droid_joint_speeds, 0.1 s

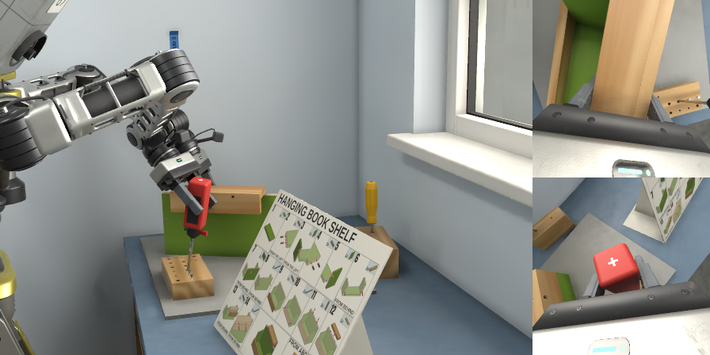R joints 109 1 -118 102 80 -96 -31, 437 -66 204, 44 -53 -73, -78 -63 -2, 48. L joints 99 39 -113 99 -98 49 29, 526 126 159, 35 -24 -91, -58 -82 -1, 76. Torso joints 434. Base. Camera -93 -1554 613, 41 89 -22, 91 -42 -3

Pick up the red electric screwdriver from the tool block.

[0.00, 0.00, 0.00, 0.00, 0.00, 0.00, 0.00, 0.65, 0.00, 0.00, 0.00, 0.00, 0.00, 0.00, 0.00, 0.68, 0.000, 0.000, 0.000, 0.00]
